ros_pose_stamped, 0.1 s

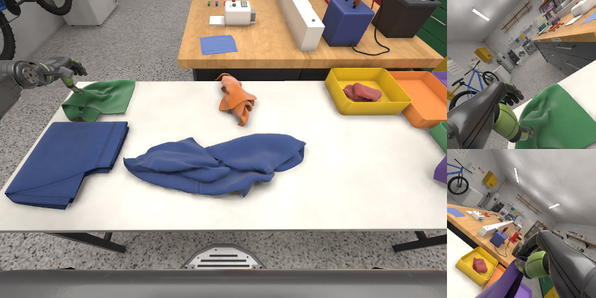R 345 -685 468, 57 10 -82, 80 14 58, 0, tips 16 43 123, 21 57 125, 5 58 125, -12 53 122, -28 55 109. L 681 510 121, 38 3 -93, -92 -8 -38, 60, tips 15 -9 124, 21 -84 125, 4 -84 125, -13 -85 122, -27 -86 110. Base. Head 0 55. Camera 93 -1 540, 57 0 -82, 0 -100 0
right_pose: {position: {x: 0.3449, y: -0.6854, z: 0.4677}, orientation: {x: 0.612, y: 0.730, z: 0.232, w: 0.196}}
right_gripper: {position: 0.0000}
right_thumb: {thumb_x: 0.0160, thumb_y: 0.0427, thumb_z: 0.1226}
right_index: {index_x: 0.0210, index_y: 0.0569, index_z: 0.1250}
right_middle: {middle_x: 0.0046, middle_y: 0.0584, middle_z: 0.1251}
right_ring: {ring_x: -0.0124, ring_y: 0.0528, ring_z: 0.1216}
right_little: {little_x: -0.0277, little_y: 0.0553, little_z: 0.1092}
left_pose: {position: {x: 0.6813, y: 0.5101, z: 0.1210}, orientation: {x: -0.722, y: 0.665, z: -0.131, w: 0.140}}
left_gripper: {position: 0.0598}
left_thumb: {thumb_x: 0.0150, thumb_y: -0.0091, thumb_z: 0.1242}
left_index: {index_x: 0.0212, index_y: -0.0839, index_z: 0.1253}
left_middle: {middle_x: 0.0039, middle_y: -0.0839, middle_z: 0.1254}
left_ring: {ring_x: -0.0126, ring_y: -0.0846, ring_z: 0.1218}
left_little: {little_x: -0.0275, little_y: -0.0863, little_z: 0.1095}
base: {forward: 0.0000, left: 0.0000, turn_left: 0.000}
head: {pan: -0.001, tilt: 0.960}

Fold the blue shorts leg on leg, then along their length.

right_pose: {position: {x: 0.3361, y: -0.6842, z: 0.4630}, orientation: {x: 0.604, y: 0.741, z: 0.226, w: 0.189}}
right_gripper: {position: 0.0001}
right_thumb: {thumb_x: 0.0165, thumb_y: 0.0477, thumb_z: 0.1214}
right_index: {index_x: 0.0207, index_y: 0.0516, index_z: 0.1230}
right_middle: {middle_x: 0.0046, middle_y: 0.0566, middle_z: 0.1243}
right_ring: {ring_x: -0.0124, ring_y: 0.0535, ring_z: 0.1216}
left_pose: {position: {x: 0.6671, y: 0.4981, z: 0.1368}, orientation: {x: -0.709, y: 0.682, z: -0.124, w: 0.128}}
left_gripper: {position: 0.0603}
left_thumb: {thumb_x: 0.0151, thumb_y: -0.0087, thumb_z: 0.1245}
left_index: {index_x: 0.0212, index_y: -0.0837, index_z: 0.1252}
left_middle: {middle_x: 0.0039, middle_y: -0.0841, middle_z: 0.1255}
left_ring: {ring_x: -0.0126, ring_y: -0.0848, ring_z: 0.1218}
left_little: {little_x: -0.0275, little_y: -0.0867, little_z: 0.1095}
